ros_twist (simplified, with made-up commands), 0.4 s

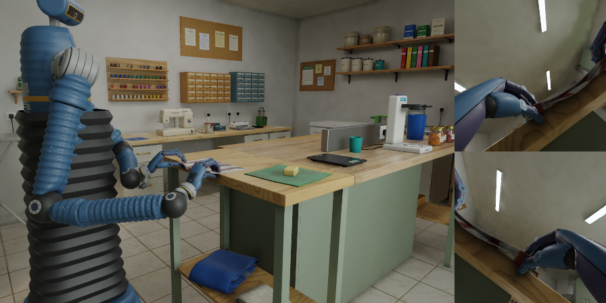R 384 -597 911, 95 26 -18, 17 5 98, 12, tips 16 29 144, 23 58 142, 6 55 142, -10 55 138. L 386 -365 910, 90 -40 -18, -16 8 -98, 13, tips 15 -29 144, 23 -58 142, 6 -55 142, -11 -55 138. Camera -319 -1562 1210, 62 77 -17, 78 -62 0

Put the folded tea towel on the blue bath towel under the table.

right_twist: {linear: {x: 0.000, y: -0.001, z: 0.008}, angular: {x: 0.00, y: 0.00, z: 0.00}}
right_gripper: {position: 0.000}
right_thumb: {thumb_x: -0.002, thumb_y: 0.019, thumb_z: -0.001}
right_index: {index_x: 0.000, index_y: -0.014, index_z: 0.001}
right_middle: {middle_x: 0.000, middle_y: -0.012, middle_z: -0.001}
right_ring: {ring_x: 0.000, ring_y: -0.017, ring_z: 0.000}
left_twist: {linear: {x: -0.003, y: 0.001, z: 0.013}, angular: {x: 0.00, y: 0.00, z: 0.00}}
left_gripper: {position: 0.000}
left_thumb: {thumb_x: 0.000, thumb_y: -0.021, thumb_z: -0.002}
left_index: {index_x: 0.000, index_y: 0.012, index_z: 0.000}
left_middle: {middle_x: 0.000, middle_y: 0.015, middle_z: -0.001}
left_ring: {ring_x: 0.000, ring_y: 0.020, ring_z: 0.000}
